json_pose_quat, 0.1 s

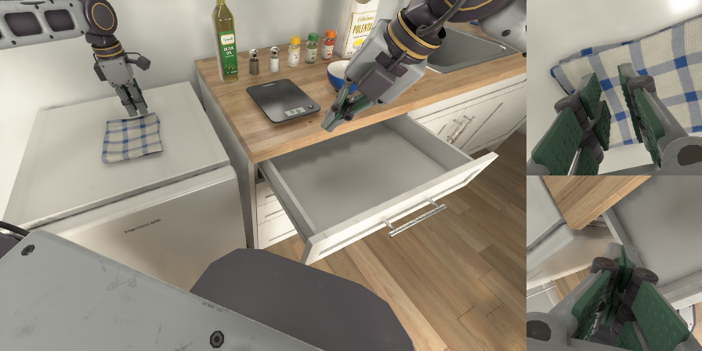R 471 26 310, 14 40 -91, -6 -91 -41, 0. L 523 585 177, 1 0 -100, -76 -66 -1, 20. Camera 98 29 553, 61 22 -76, 34 -94 0
{"right": {"position": [0.471, 0.026, 0.310], "rotation": [0.206, -0.976, 0.044, -0.064], "gripper": 0.000}, "left": {"position": [0.523, 0.585, 0.177], "rotation": [0.003, -0.910, 0.415, -0.003], "gripper": 0.020}}

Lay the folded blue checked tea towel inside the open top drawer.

{"right": {"position": [0.472, 0.026, 0.310]}, "left": {"position": [0.502, 0.580, 0.178], "rotation": [-0.001, -0.910, 0.414, 0.001]}}
